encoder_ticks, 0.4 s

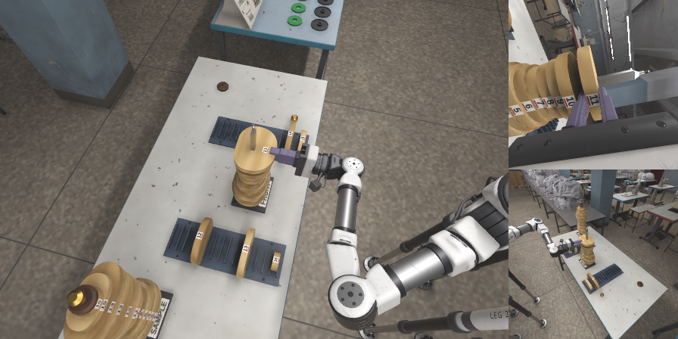R joints -46 81 112 135 22 -92 -9, 754 -121 299, 100 0 1, -1 0 100, 21. Torso joints 672. Base. Camera 697 348 1057, 11 -47 -88, -97 -25 1
1521,2974,3317,3580,2294,1003,1945,21,672,0,0,2048

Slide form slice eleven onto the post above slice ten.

1522,2971,3318,3579,2297,1003,1945,0,671,0,0,2048
